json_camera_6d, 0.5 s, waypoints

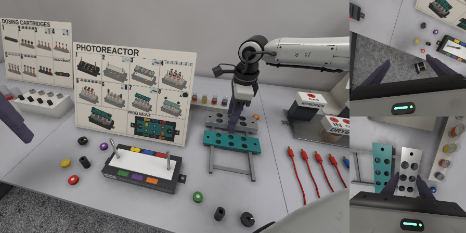R 209 13 604, 0 74 68, 21 -66 72, 59. L -383 54 332, 0 73 68, 96 -19 20, 128. Base. Head -25 43. Camera 450, 0 -74 -68
{"right": {"position": [0.209, 0.013, 0.604], "rotation": [-0.978, -0.139, 0.157, 0.210, -0.662, 0.720], "gripper": 0.059}, "left": {"position": [-0.383, 0.054, 0.332], "rotation": [-0.278, -0.651, 0.707, 0.960, -0.191, 0.203], "gripper": 0.128}, "base": [0.000, 0.000, 0.000], "head": [-0.435, 0.743]}

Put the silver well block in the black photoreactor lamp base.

{"right": {"position": [0.169, 0.002, 0.498], "rotation": [-0.979, -0.135, 0.150, 0.202, -0.664, 0.720], "gripper": 0.049}, "left": {"position": [-0.384, 0.054, 0.332], "rotation": [-0.280, -0.651, 0.705, 0.960, -0.193, 0.202], "gripper": 0.128}, "base": [0.000, 0.000, 0.000], "head": [-0.432, 0.743]}
